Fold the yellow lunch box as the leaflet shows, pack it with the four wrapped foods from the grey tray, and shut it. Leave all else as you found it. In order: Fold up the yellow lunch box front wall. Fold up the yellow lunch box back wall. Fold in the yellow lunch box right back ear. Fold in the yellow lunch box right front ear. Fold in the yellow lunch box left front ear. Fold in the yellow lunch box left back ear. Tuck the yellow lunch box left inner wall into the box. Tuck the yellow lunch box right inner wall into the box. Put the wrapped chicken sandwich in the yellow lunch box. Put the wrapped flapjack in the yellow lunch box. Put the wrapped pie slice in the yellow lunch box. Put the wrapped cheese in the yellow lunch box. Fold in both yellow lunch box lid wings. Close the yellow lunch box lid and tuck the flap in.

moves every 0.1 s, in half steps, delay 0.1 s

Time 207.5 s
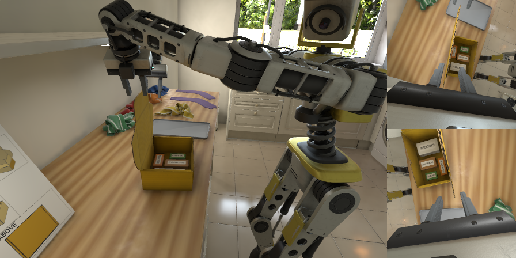C525 R464571473497596471400497499040e530529518 L463549413503589546600497499036e527521368

R502538486500500500500 L498538517
R500538484 L499538520
R501536487498500499500 L502538523501500498500e499514502
R501534487500500497462e498508490 L501534520500500500464
R499522492 L506520511500500506500
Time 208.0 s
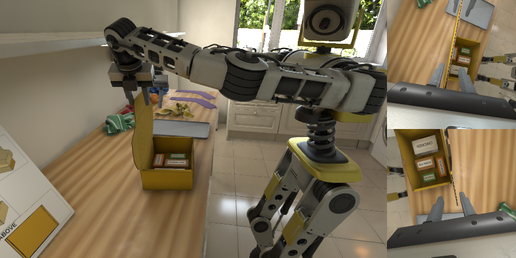C525 R464581470499596471400498499009e530533517 L463559418503589546600497499036e527526367

L513506503501500508500
L511498499
hold
hold
R502504501
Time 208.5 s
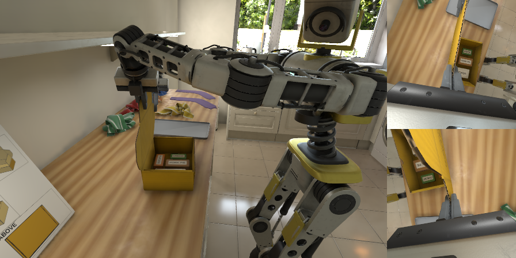C525 R464581469498596471400498499002e530533516 L465560419499589546600501500002e528527362

hold
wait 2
L504500501501502517500
L509502502501502533500
L511504499501500535500
L510504501501502535500
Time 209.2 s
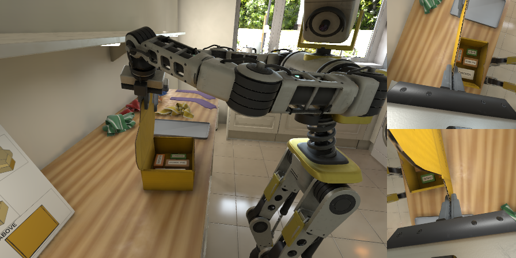C525 R464581469498596471400497499002e530533517 L466560419483587546598520500002e531529351

L510504501500502537500
L510504501500502537500
L508506499500502537500
L507506501500502537500e525506459
L506506500501502538500
